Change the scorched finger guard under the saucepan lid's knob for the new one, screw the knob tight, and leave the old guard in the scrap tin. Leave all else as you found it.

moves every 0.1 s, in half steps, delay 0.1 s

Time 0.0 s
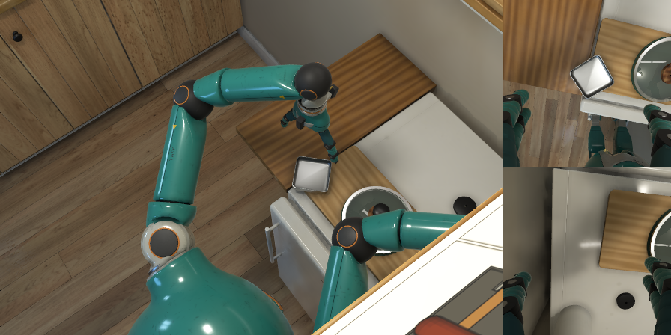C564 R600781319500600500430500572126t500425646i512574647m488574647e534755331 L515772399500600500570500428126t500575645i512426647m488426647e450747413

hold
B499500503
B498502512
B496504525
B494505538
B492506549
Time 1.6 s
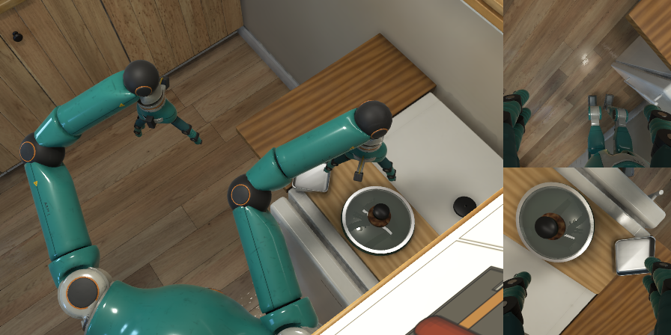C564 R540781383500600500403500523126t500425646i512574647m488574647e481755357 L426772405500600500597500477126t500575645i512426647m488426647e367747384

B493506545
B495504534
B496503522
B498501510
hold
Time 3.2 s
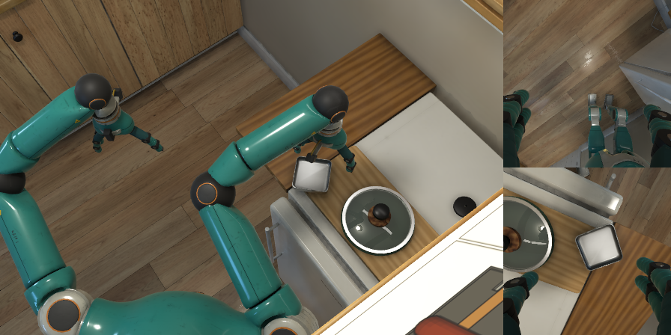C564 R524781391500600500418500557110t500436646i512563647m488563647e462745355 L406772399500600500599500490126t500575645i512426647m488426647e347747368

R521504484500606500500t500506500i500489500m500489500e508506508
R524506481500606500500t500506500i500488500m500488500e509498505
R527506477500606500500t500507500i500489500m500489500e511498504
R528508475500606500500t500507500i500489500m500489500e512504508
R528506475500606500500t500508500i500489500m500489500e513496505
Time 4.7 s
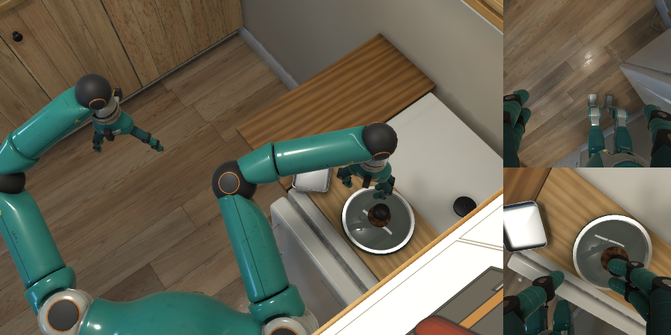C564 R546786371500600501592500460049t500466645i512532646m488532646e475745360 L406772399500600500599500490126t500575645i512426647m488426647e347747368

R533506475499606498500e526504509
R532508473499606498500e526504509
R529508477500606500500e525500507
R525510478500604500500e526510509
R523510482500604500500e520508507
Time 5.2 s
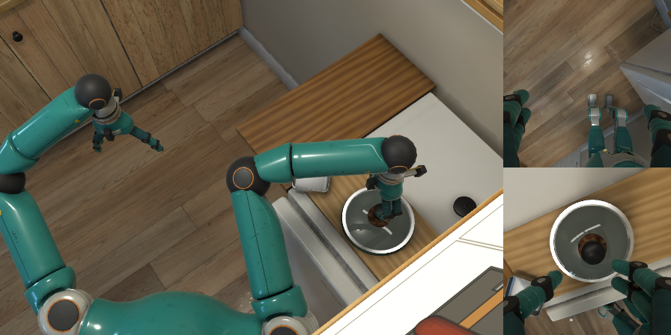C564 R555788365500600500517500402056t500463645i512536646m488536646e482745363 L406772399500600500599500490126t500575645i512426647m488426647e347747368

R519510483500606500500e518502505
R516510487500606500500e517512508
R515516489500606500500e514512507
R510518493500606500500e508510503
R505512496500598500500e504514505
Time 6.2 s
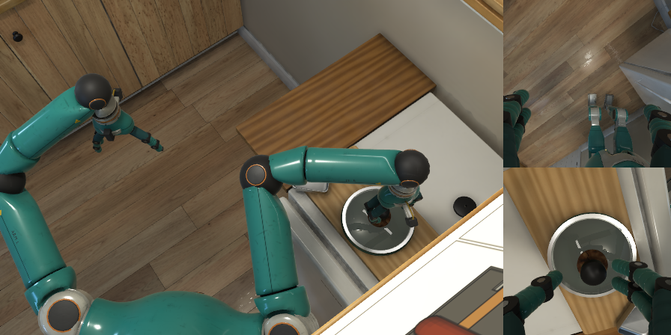C564 R560793360500600500404500471056t500463645i512536646m488536646e488750365 L406771399500600500599500490126t500575645i512426647m488426647e347747368

R485530522
R486538517
R491536510t500503500i500497500m500497500
R497530503t500505500
R498520501t500503500
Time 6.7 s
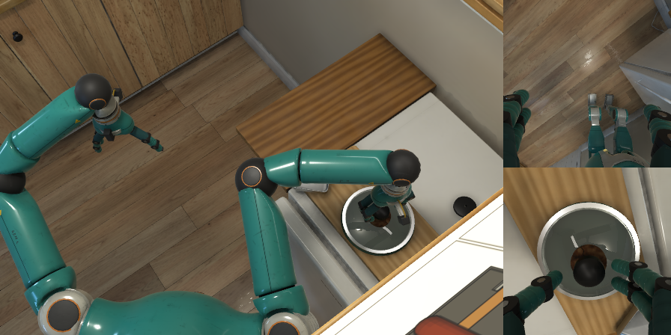C564 R558800364500600500404500471055t500463645i512536646m488536646e485755366 L406772399500600500599500490126t500575645i512426647m488426647e347747368

R500510500t500506499i500496500m500496500
R500504500t500499500i500499500m500499500
Rt500499500
Rt500503500i500496500m500496500
Rt500512500i500488500m500488500
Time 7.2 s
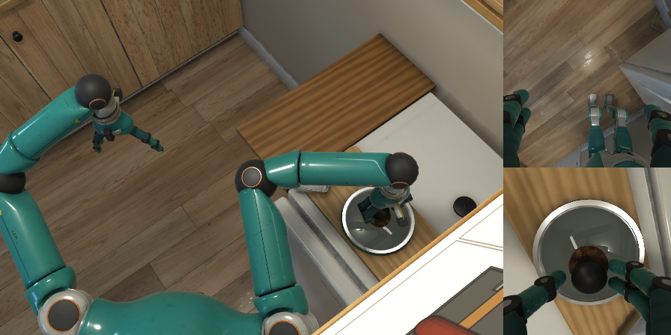C564 R558803364500600500404500471048t500467645i512532646m488532646e484757366 L406772399500600500599500490126t500575645i512426647m488426647e347747368

hold
Rt500502500i500498500m500498500
Rt500509497i500493498m500493498
Rt500520492i500485495m500485495
Rt500526489i500479493m500479493
Ri500480493m500480493
Rt500526489i500478492m500478492
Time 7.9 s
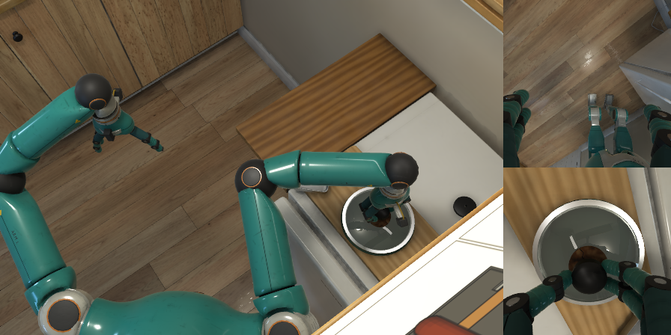C564 R558803364500600500404500471029t500477645i512524646m488524646e484757366 L406772399500600500599500490126t500575645i512426647m488426647e347747368

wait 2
R500506500500496500500
R500510500500492500500
R500512500500478500500e496498500
R500512500500460500500e495492498
R500512500500426500500e494488496
R498512501500396500500e496484495
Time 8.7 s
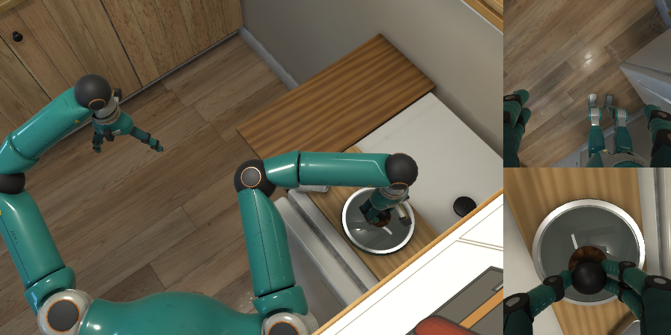C564 R558804364500600500410500455029t500477645i512523646m488524646e484756366 L406772399500600500599500490126t500575645i512426647m488426647e347747368

R498510501498382501500e496482495
R500510500497380499500e495478493
R500510500499380498500e497478493
R500510500500380500500e497478493
R500508500498380501500e499474492
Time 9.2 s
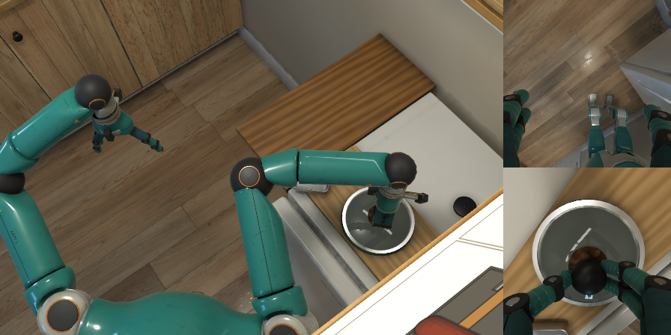C564 R557804364501600500492500400029t500477645i512523646m488523646e483750364 L406772399500600500599500490126t500575645i512426647m488426647e347747368

R500508500498378501500e498472490
R499510498500378500500e500472489
R501510497500378500500e502470488
R502510499500380500500e503468488
R502508499498380501500e505468487
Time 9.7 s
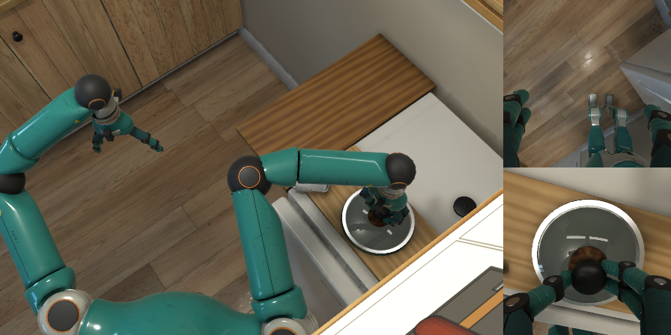C564 R557803364500600501585500448029t500477645i512523646m488523646e482741361 L406772399500600500599500490126t500575645i512426647m488426647e347747368

R502508499500380500500e507468486
R504508498500378500500e508464483
R504508498500378500500e510462483
R504508498499378498500e512462482
R504508500499380498500e513460479
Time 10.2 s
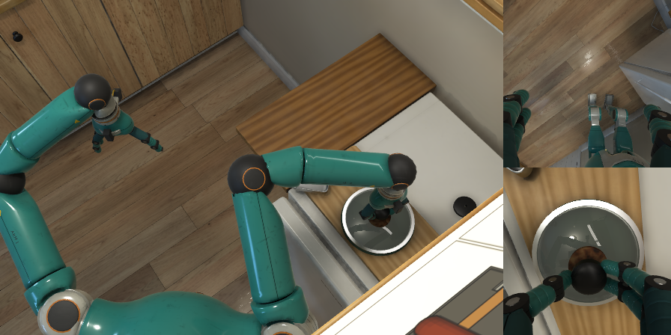C564 R557803363500600501585500553029t500477645i512523646m488523646e484731357 L406772399500600500599500490126t500575645i512426647m488426647e347747368

R504508500500380500500e516462478
R504508500500382500500e512482488
R503508501500384500500e506496498
R503506503499384498500e502504504
R503508503500384500500e502506504
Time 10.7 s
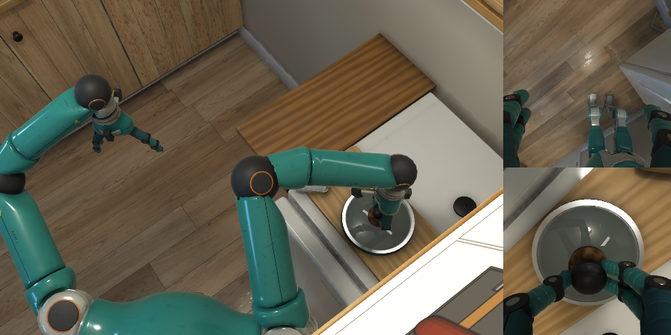C564 R558803363500600501493499600029t500477645i512523646m488523646e486724353 L406772399500600500599500490126t500575645i512426647m488426647e347747368

R503508503500384500500e503502503
R503506503500386500500t500523490i500481494m500481494e506496498
R503504501500418500500t500511497i500491498m500491498e504496498
R501502502500464500500t500499500i500500501m500500501e497506503
R501498502t500498500i500501500m500501500e494510507
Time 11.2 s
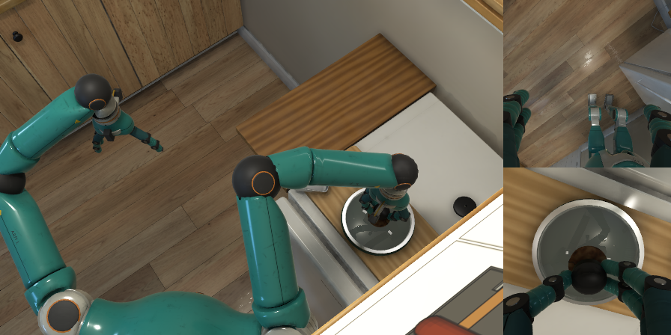C564 R558803363500600500414500551030t500477645i512524646m488524646e487724352 L406772399500600500599500490126t500575645i512426647m488426647e347747368

R501494502t500497500i500503500m500503500e492514508
R503494501499532498500t500497499i500504499m500504499e489532520
R500496500500578500500t500495500i500505499m500505499e483556531
R500500500500606500500i500505500m500504500e487558530
R497502499500614500500t500496501e492548523
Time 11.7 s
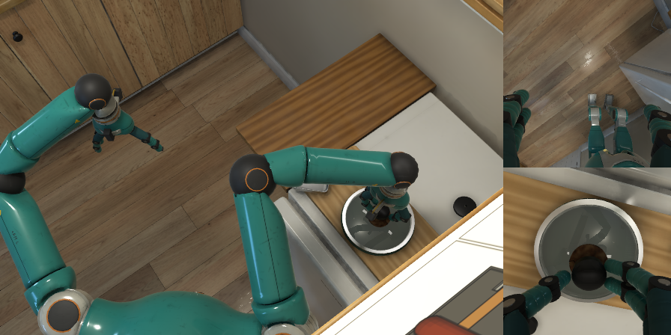C564 R558802364500600500428500570039t500472644i512528646m488528646e484731357 L406771399500600500599500490126t500575645i512426647m488426647e347747368

R500500500500614500500i500501501e495536518
R499500498500614500500e498534516
R500502500500614500500e499534513
R498502501501614502500e497534512
R498502501501614502500e498532512
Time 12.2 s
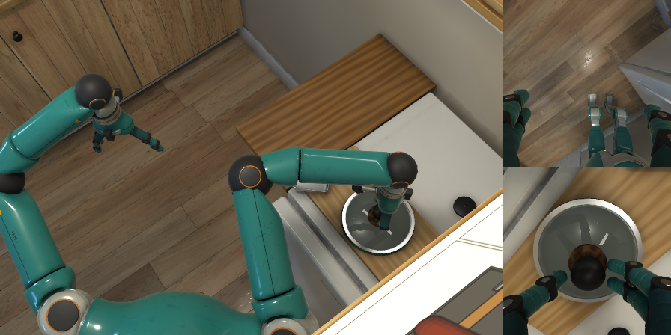C564 R558802363500600500525500597045t500468645i512531647m488530646e483742362 L406772399500600500599500490126t500575645i512426647m488426647e347747368

R498500501500616500500m500501500e499518507
R498500501500614500500e498516505
R500500500500614500500e499522507
R500502500500614500500e504528509
R501500502500614500500e501526508
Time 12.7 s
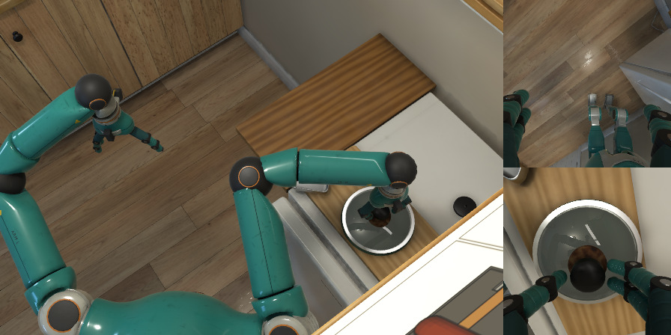C564 R557803363500600500597500526046t500468645i512531647m488531646e483749364 L406772399500600500599500490126t500575645i512426647m488426647e347747368

R501502502500614500500e501528508
R501502502500614500500e503526507
R501500502502614499500e505524507
R502502499500614500500e505526507
R502500499500616500500e507522506
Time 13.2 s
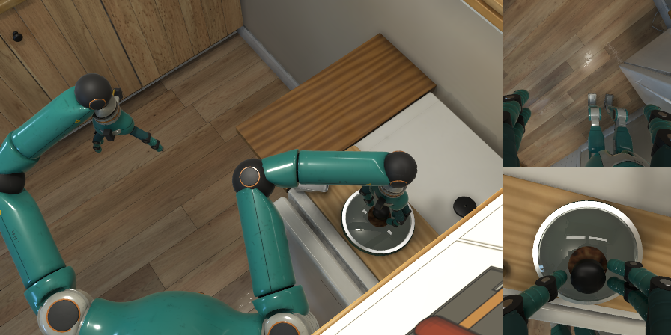C564 R557803364500600500571500429046t500468645i512531647m488531646e483755366 L406772399500600500599500490126t500575645i512426647m488426647e347747368

R502498499500616500500e502498499
R500498500500614500500e499492498
R500498500502614499500e503504501
R500504500500614500500e503512503
R502500499500614500500e503504501
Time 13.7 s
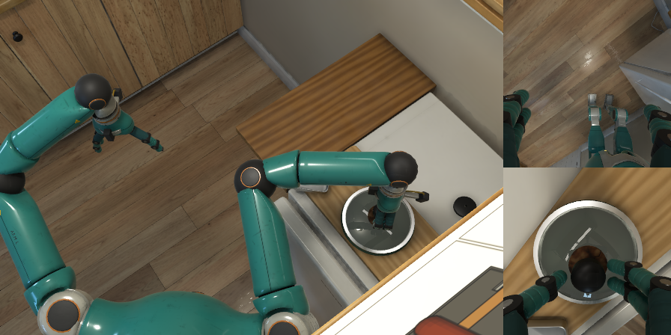C564 R557802364500600500473500404046t500468645i512531647m488531646e484758366 L406772399500600500599500490126t500575645i512426647m488426647e347747368

R502498499500614500500e503512503
R500500500500614500500t500502500i500498500m500499500e504522505
R498500501500580500500t500510500i500489500m500491500e503516503
R501500502500536500500t500511500i500489500m500489500e503504501
R500500500t500502500i500498500m500499500
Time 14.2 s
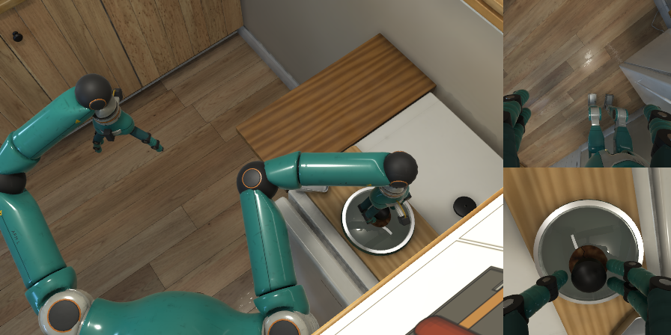C564 R558802364500600500405500467041t500471645i512528647m488529646e485761367 L406772399500600500599500490126t500575645i512426647m488426647e347747368

Rt500507497i500493497m500495498
Rt500517493i500486495m500488496
Rt500526489i500479493m500481494
Ri500479493
Rt500526489i500478492m500480494
hold
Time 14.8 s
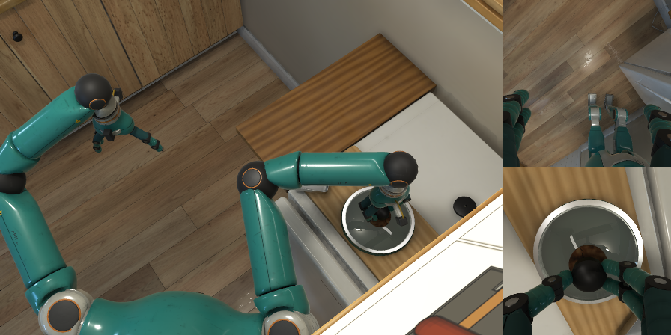C564 R558802364500600500404500471031t500476645i512524646m488524646e485761367 L406772399500600500599500490126t500575645i512426647m488426647e347747368

Rm500481494
R500500500500498500500
R500502500500466500500
R500502500500420500500
R500504500500394500500e494482496
R500506500500388500500e493476494
R500506500500386500500e493478494
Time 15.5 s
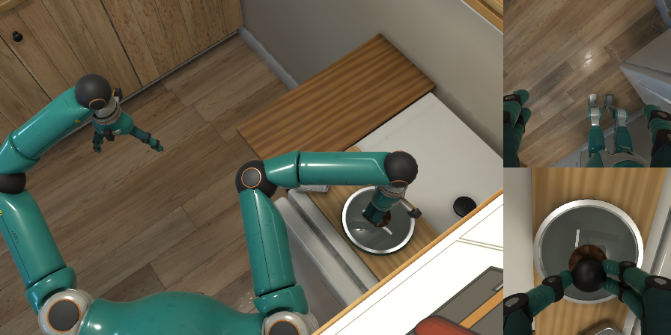C564 R557803364500600500436500423030t500476644i512524646m488524646e484759367 L406772399500600500599500490126t500575645i512426647m488426647e347747368

R500506500500384500500e493480494
R500506500500386500500e493480494
R500504500500386500500e493480494
R502506499500386500500e495476493
R500506500500384500500e497476493
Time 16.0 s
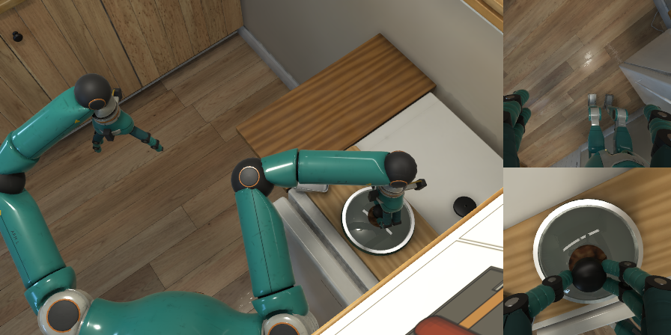C564 R557802364500600500535500406030t500476644i512524646m488524646e483752365 L406771399500600500599500490126t500575645i512426647m488426647e347747368

R502504499500386500500e497476493
R502506499500386500500e499474492
R502506499500386500500e500472489
R502506499500386500500e500472489
R502506499500386500500e502470488
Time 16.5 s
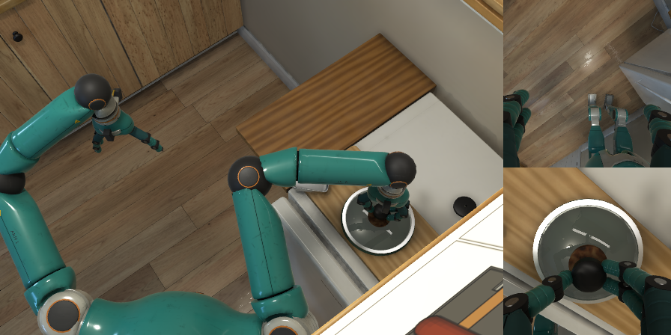C564 R557803363500600500599500485030t500476644i512524646m488524646e482745363 L406772399500600500599500490126t500575645i512426647m488426647e347747368

R503506501500386500500e503466488
R503506501500384500500e505468487
R503506501500384500500e507468486
R503506501500386500500e507466486
R503506501500386500500e510464483
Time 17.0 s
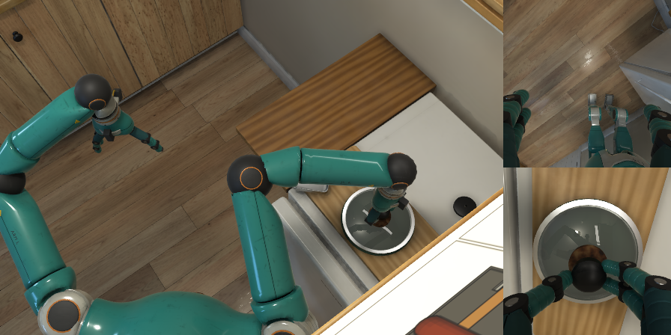C564 R557802363500600500562499578030t500476644i512524646m488524646e483736359 L406772399500600500599500490126t500575645i512426647m488426647e347747368

R503506501498386501500e507482491
R501504502498384501500e503494497
R501506502500386500500e502504504
R501506502500386500500e502496499
R501506502500386500500e501502502
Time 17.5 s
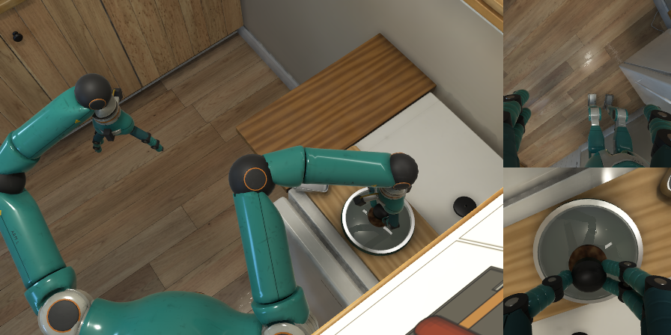C564 R558802363500600500463500593030t500476644i512524646m488524646e484731357 L406771399500600500599500490126t500575645i512426647m488426647e347747368

R501506502500386500500t500523491i500480494m500483495e503494497
R500504500498418501500t500511497i500491498m500492498
R500502500498464501500t500499500i500501500m500501500
Rt500498500i500502500m500502500
R500500500500502500500t500497500i500503500m500503500
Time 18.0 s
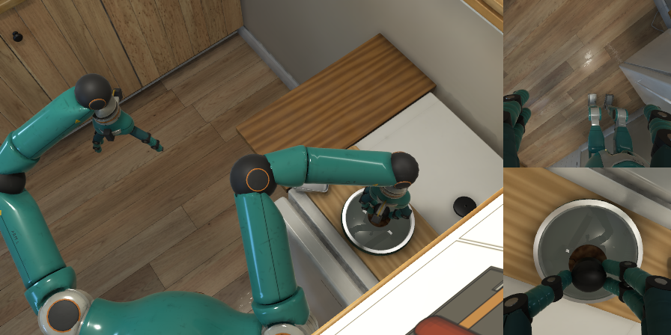C564 R558802364500600500412500548033t500475645i512525646m488525646e485729356 L406772399500600500599500490126t500575645i512426647m488426647e347747368

R499500498500536500500t500497500i500503500m500503500
R499500498500580500500t500497500i500503500m500503500
R498500501500606500500e490536517
R498500501500614500500t500498500i500502500m500502500e492534517
R499500498500614500500t500498500i500502500e494534516
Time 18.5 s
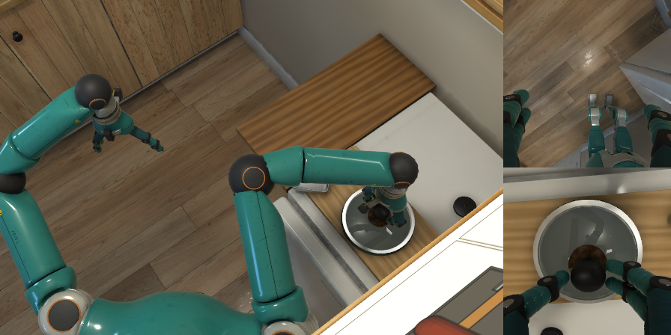C564 R558802364500600500453500589041t500471645i512529646m488529646e484734358 L406772399500600500599500490126t500575645i512426647m488426647e347747368

R500500500500614500500m500502500e496534515
R498502501500614500500t500498501m500501501e497536514
R498500501500614500500e497534512
R498500501500614500500e498532512
R500500500500614500500e500530511
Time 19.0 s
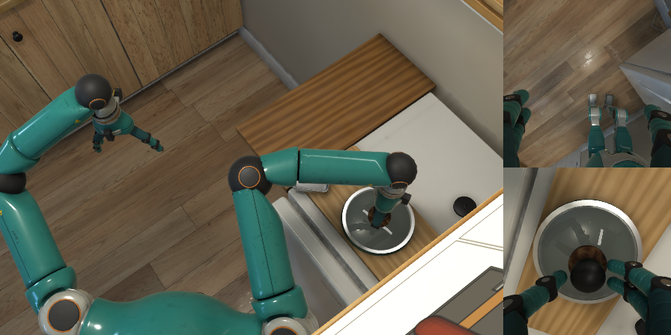C564 R557802363500600500554500584045t500468646i512531646m488531647e482743362 L406772399500600500599500490126t500575645i512426647m488426647e347747368

R501500502500614500500e502528510
R501502502500614500500e502530510
R501500502500614500500e502530510
R500500500502614499500e506526508
R500500500502614499500e505524507
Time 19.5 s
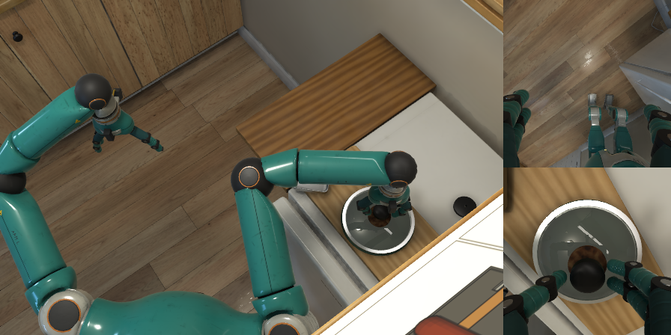C564 R557802364500600500600500494046t500468646i512531646m488531647e483752365 L406771399500600500599500490126t500575645i512426647m488426647e347747368

R500502500500614500500e505524507
R500502500500614500500e505524507
R501498502500614500500e504520505
R500502500501614502500e503500501
R503498501500614500500e502492499
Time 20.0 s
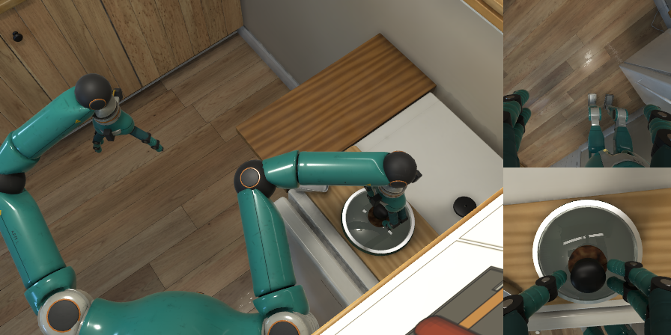C564 R557802364500600500545500411046t500468646i512531646m488531647e484758366 L406772399500600500599500490126t500575645i512426647m488426647e347747368

R502500499500616500500e501506502
R500502500500616500500e501504502
R502500499500614500500e499492498
R502498499500614500500e503500501
R502500499500614500500e506518504
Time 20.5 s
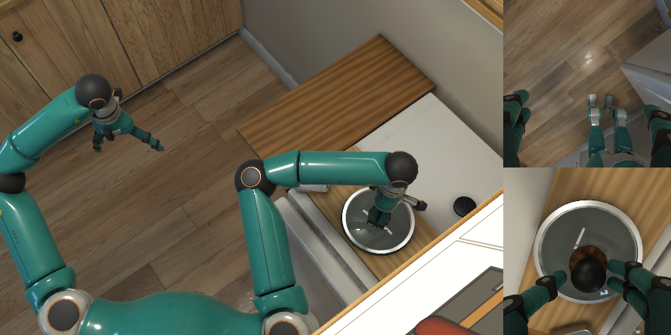C564 R558802364500600500444500417046t500468646i512531646m488531647e484757366 L406771399500600500599500490126t500575645i512426647m488426647e347747368

R502500499500612500500t500502500i500499500m500498500e504520505
R500500500500580500500t500510500i500490500m500489500
R500504500500536500500t500505499i500497500m500496499
Rt500501500i500499500m500498500
R500500500t500505500i500501500m500499500
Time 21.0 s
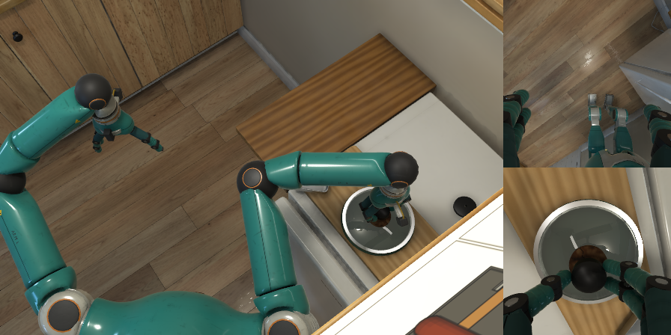C564 R558802364500600500404500471035t500474645i512526647m488526647e485760367 L406772399500600500599500490126t500575645i512426647m488426647e347747368

Rt500504500m500499500
Rt500505500
Rt500507498i500494499m500493498
Rt500517493i500486496m500485495
Rt500526488i500479493m500477492
Rt500527487
Rt500526489i500480494m500478493
Rt500520492i500485496m500483495
Rt500518493i500486496m500484495
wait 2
R500500500500466500500
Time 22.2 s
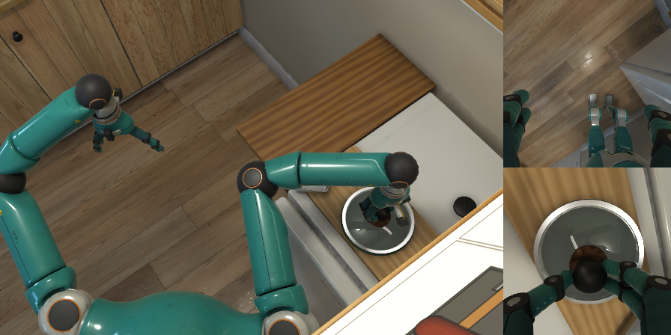C564 R558803364500600500404500471030t500477645i512525646m488524646e485760367 L406772399500600500599500490126t500575645i512426647m488426647e347747368

R498502501500420500500
R498502501500394500500e494482496
R498504501500388500500t500521492i500484496m500482495e493476494
R500504500500386500500t500523490i500482494m500480493e493478494
R500504500499386498500t500526489i500480494m500478493e493480494
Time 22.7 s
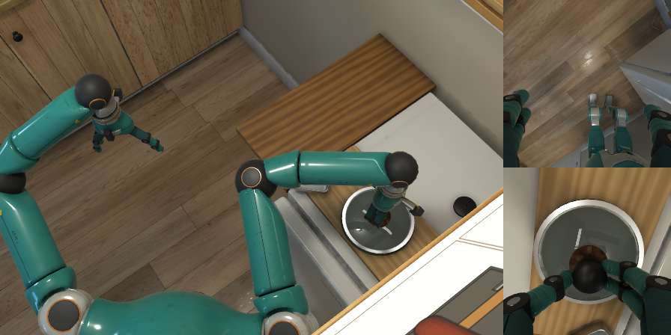C564 R557803364500600500445500417030t500477645i512524646m488524646e484757366 L406772399500600500599500490126t500575645i512426647m488426647e347747368

R500502500499386498500t500526488i500480493e495478493
R502504499500386500500e495476493
R501504497500386500500e497476493
R502502499500386500500e499474492
R504502498500386500500e499472492
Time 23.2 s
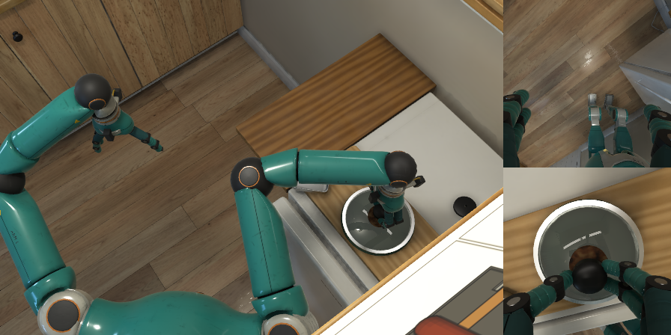C564 R557803364500600500545500411029t500477645i512524646m488524646e483750364 L406772399500600500599500490126t500575645i512426647m488426647e347747368

R504502498500386500500e500472491
R502502499500386500500e500470489
R501502497500386500500e502470488
R502502499500386500500e503468488
R502502499500386500500e503466488
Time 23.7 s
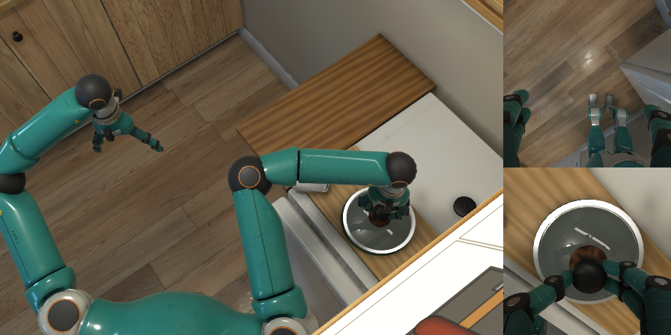C564 R557803363500600500600500495029t500478645i512524646m488524646e483743362 L406772399500600500599500490126t500575645i512426647m488426647e347747368

R502502499500384500500e504464485
R500502500500384500500e506464484
R501502502500386500500e508466483
R501502502501386502500e507470486
R499502503500386500500e504488494
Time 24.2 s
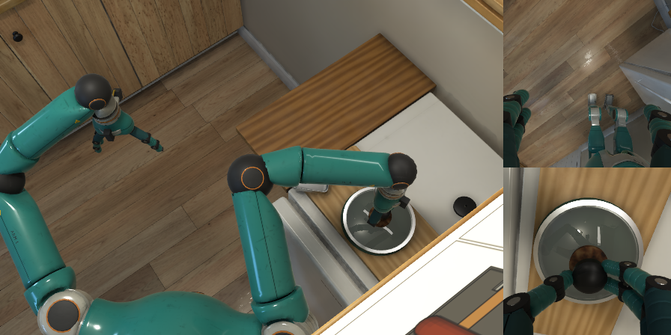C564 R558803363500600500553500584029t500478645i512524646m488524646e484733358 L406772399500600500599500490126t500575645i512426647m488426647e347747368

R499502503500386500500e500502500
R499502503498386501500e502500499
R499502503498386501500e505490496
R499502503500386500500e503494497
R499502503500386500500t500524490i500482494m500480493
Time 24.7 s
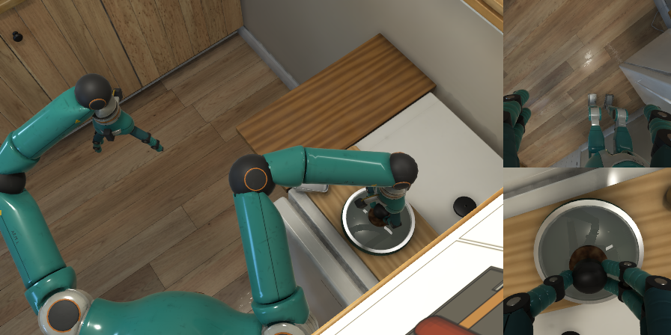C564 R558803363500600500453500588029t500477645i512524646m488524646e484730356 L406771399500600500599500490126t500575645i512426647m488426647e347747368

R499500503498418501500t500511497i500492498m500491498
R500498500498464501500t500499500i500501500m500501500
R500496500500492500500t500498500i500502500m500502500
R500494500500502500500t500497500i500503500m500503500
R500496500500534500500t500497500i500503500m500503500
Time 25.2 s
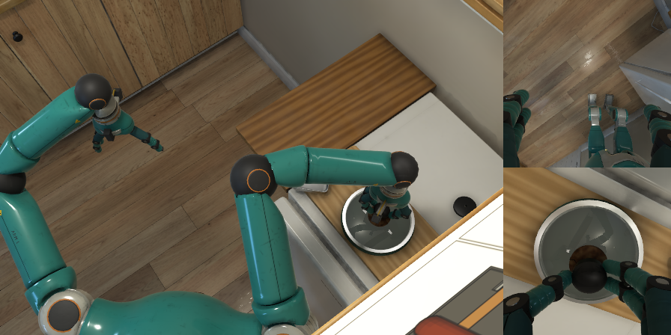C564 R558802364500600500412500548033t500475645i512526646m488526647e485728355 L406772399500600500599500490126t500575645i512426647m488426647e347747368

R499498498500578500500t500494500i500505500m500505500
R499500498500606500500m500504500e491536519
R498500501500614500500i500502500e493534518
R500500500500614500500t500498500e495534518
R499500498500614500500e496536517
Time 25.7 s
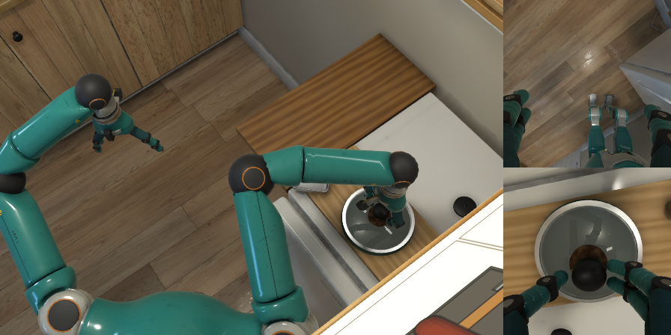C564 R558802364500600500463500593045t500469645i512531646m488531647e484735358 L406772399500600500599500490126t500575645i512426647m488426647e347747368

R499502498500614500500e497536514
R498500501500614500500e497534514
R498500501500614500500e499534513
R501500502502614499500e500530511
R500502500500616500500e500532511
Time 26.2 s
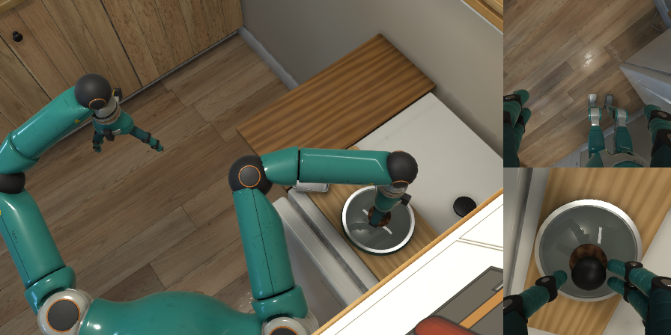C564 R558801363500600500562500578046t500468645i512531646m488531647e483744362 L406771399500600500599500490126t500575645i512426647m488426647e347747368

R499498503500616500500e502530510
R499500503500614500500e500528509
R498502501500614500500e501528508
R500502500502614499500e503526507
R501502502502614499500e505524507
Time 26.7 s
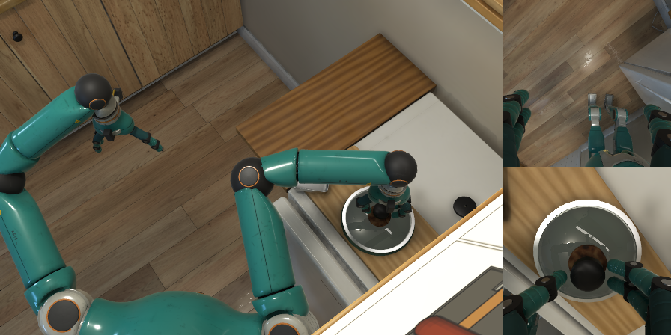C564 R557802363500600500599500484046t500468645i512531646m488531647e483752365 L406772399500600500599500490126t500575645i512426647m488426647e347747368

R503500501500614500500
R500500500501614502500
R503500501500614500500e503502503
R503500501500614500500e499490498
R500500500500614500500e503502501
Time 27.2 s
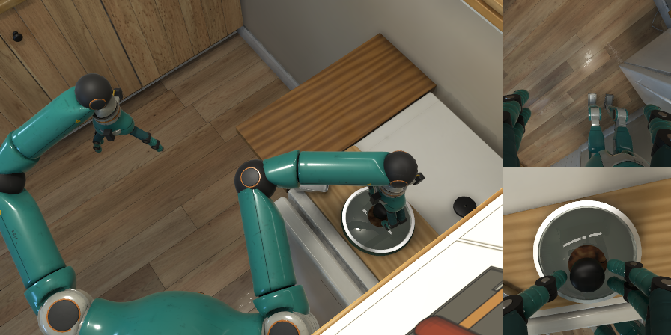C564 R557802364500600500535500406046t500468645i512531646m488531647e484757366 L406772399500600500599500490126t500575645i512426647m488426647e347747368

R500502500500614500500e500502500
R503500501500616500500e499492498
R500496500500616500500e503500501
R499500498500614500500e506518504
R500500500500612500500t500501500m500498500e504522505
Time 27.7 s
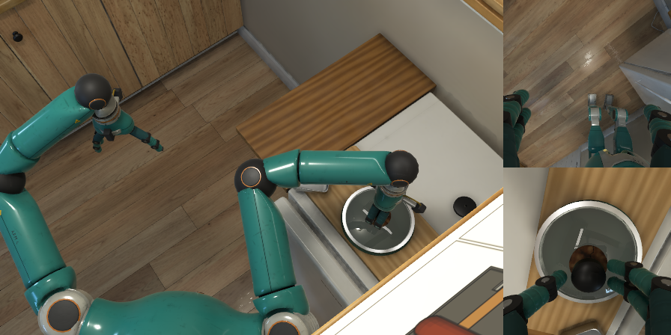C564 R558802364500600500435500424046t500468645i512531646m488531647e484757366 L406772399500600500599500490126t500575645i512426647m488426647e347747368

R500500500500580500500t500510500i500491500m500490500
R500502500500536500500t500512500i500489500m500488500
R500502500t500502500i500500501m500499500
Rt500507498i500496499m500495498
Rt500518493i500488496m500487495
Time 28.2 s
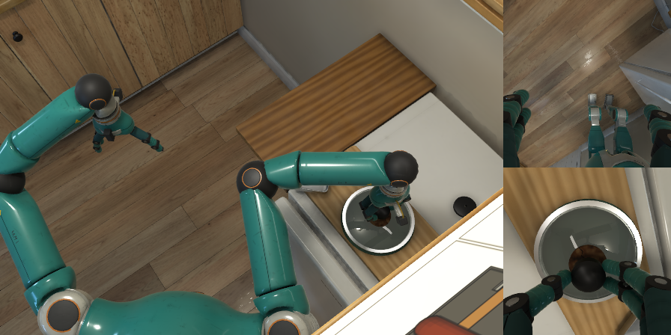C564 R558802364500600500404500471035t500473646i512526647m488526647e485760367 L406772399500600500599500490126t500575645i512426647m488426647e347747368

Rt500527489i500480493m500479493
Rm500480493
Rt500526489i500480494m500478493
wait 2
R500500500500454500500
R500502500500406500500e494480496
R498504501500388500500e493476494
